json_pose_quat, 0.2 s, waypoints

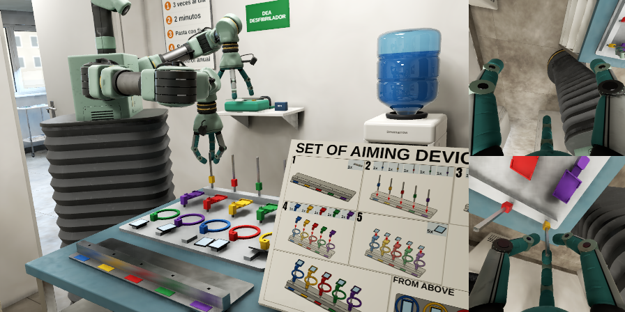R 351 -193 128, -1 11 -99, -76 65 8, 25, tips 0 -22 146, 17 10 146, -17 10 146. L 448 64 307, 0 0 -100, 0 -100 0, 142, tips 0 82 147, 71 -41 147, -71 -41 147. Base. Camera 366 -1468 407, 5 98 -21, 100 -6 -6
{"right": {"position": [0.351, -0.193, 0.128], "rotation": [0.021, -0.416, 0.908, 0.053], "gripper": 0.025, "thumb": [0.000, -0.022, 0.146], "index": [0.017, 0.010, 0.146], "middle": [-0.017, 0.010, 0.146]}, "left": {"position": [0.448, 0.064, 0.307], "rotation": [0.001, -1.000, 0.000, 0.001], "gripper": 0.142, "thumb": [0.000, 0.082, 0.147], "index": [0.071, -0.041, 0.147], "middle": [-0.071, -0.041, 0.147]}, "base": [0.000, 0.000, 0.000]}

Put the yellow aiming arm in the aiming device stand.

{"right": {"position": [0.351, -0.193, 0.070], "rotation": [0.022, -0.420, 0.906, 0.052], "gripper": 0.022, "thumb": [0.000, -0.021, 0.146], "index": [0.018, 0.010, 0.147], "middle": [-0.018, 0.010, 0.147]}, "left": {"position": [0.448, 0.063, 0.307], "rotation": [0.000, -1.000, 0.000, 0.001]}, "base": [0.001, 0.000, 0.001]}
